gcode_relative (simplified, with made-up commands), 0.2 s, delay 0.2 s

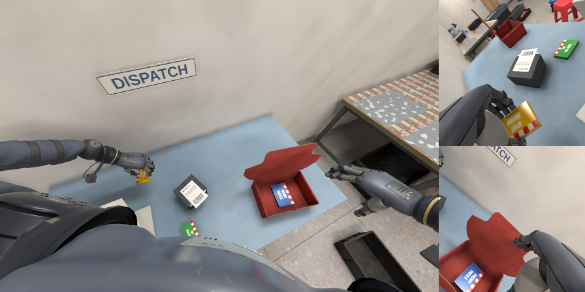R 334 -297 1150, 17 12 -98, 77 61 21, 96, tips 15 -12 123, 21 106 124, 4 107 125, -12 107 122, -28 104 102. L 309 422 948, -1 1 -100, -36 93 1, 44, tips 15 -13 124, 21 -73 125, 4 -72 125, -12 -72 122, -27 -69 109. Base. Camera 120 17 1569, 56 14 -82, 24 -97 0

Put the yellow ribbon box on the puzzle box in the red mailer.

T2 G91 G1 X19.9 Y-32.8 Z0.3 A0.1 B0.1 C1.6 S29.4
